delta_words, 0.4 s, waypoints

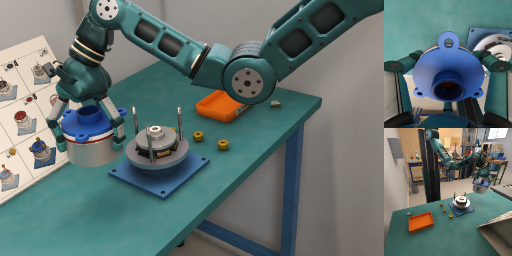R -216 457 770, 0 100 0, 90 0 44, 103, tips 0 -62 153, 52 30 153, -49 29 153. Base. Camera 1494, -3 51 86, 100 6 0

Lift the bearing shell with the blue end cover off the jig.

R left 13 down 75 near 22 ccw 2 close 15t500516500i473485497m525486496 B500500500
